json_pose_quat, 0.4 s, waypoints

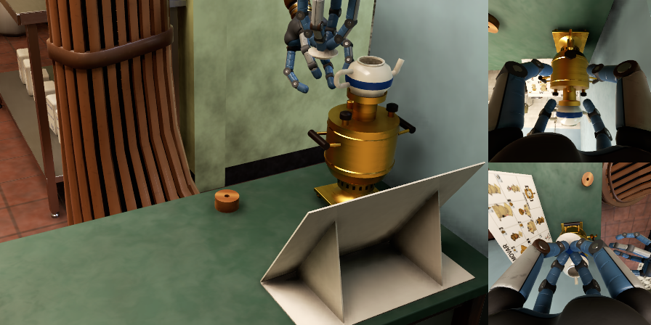R 663 -57 445, 0 0 -100, -24 97 0, 10, tips 0 -16 180, 15 0 179, 0 14 179, -14 0 179. L 541 144 269, 67 -32 -68, -14 84 -53, 95, tips 0 57 179, 57 0 178, 0 -57 179, -57 0 179. Base. Camera 1427 -1226 908, -56 67 -48, 76 65 3
{"right": {"position": [0.663, -0.057, 0.445], "rotation": [0.001, 0.123, -0.992, -0.001], "gripper": 0.010, "thumb": [0.000, -0.016, 0.180], "index": [0.015, 0.000, 0.179], "middle": [0.000, 0.014, 0.179], "ring": [-0.014, 0.000, 0.179]}, "left": {"position": [0.541, 0.144, 0.269], "rotation": [0.327, -0.162, 0.901, -0.234], "gripper": 0.095, "thumb": [0.000, 0.057, 0.179], "index": [0.057, 0.000, 0.178], "middle": [0.000, -0.057, 0.179], "ring": [-0.057, 0.000, 0.179]}, "base": [0.000, 0.000, 0.000]}

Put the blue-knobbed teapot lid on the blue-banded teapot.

{"right": {"position": [0.702, 0.034, 0.455], "rotation": [-0.001, 0.157, -0.988, 0.001], "gripper": 0.000, "thumb": [0.000, -0.003, 0.173], "index": [-0.001, -0.004, 0.170], "middle": [0.000, -0.002, 0.170], "ring": [0.001, -0.003, 0.171]}, "left": {"middle": [0.000, -0.058, 0.179]}}
